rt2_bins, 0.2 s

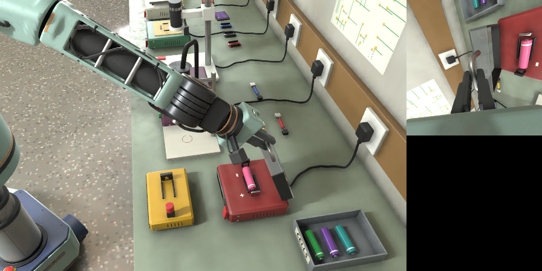R 817 394 169, 55 54 -64, -46 -45 -77, 9. Camera 987 -93 691, -42 57 -70, 81 58 -1

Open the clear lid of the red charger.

0 138 138 130 128 128 128 224
